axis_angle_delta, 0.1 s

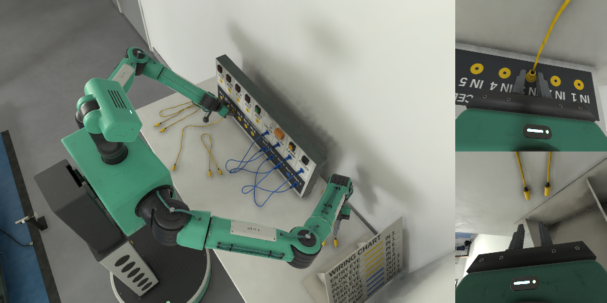R 584 -554 906, -47 -43 -77, 67 -74 0, 30. L 716 223 869, 64 -9 -76, 13 99 0, 24. Base. Camera -26 -627 2127, 37 43 -82, 77 -64 0

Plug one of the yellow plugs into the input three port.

right position: 0.0 0.0 0.0
left position: -0.1 0.0 0.0; gripper: 2.6
base: 0.0 0.0 0.0
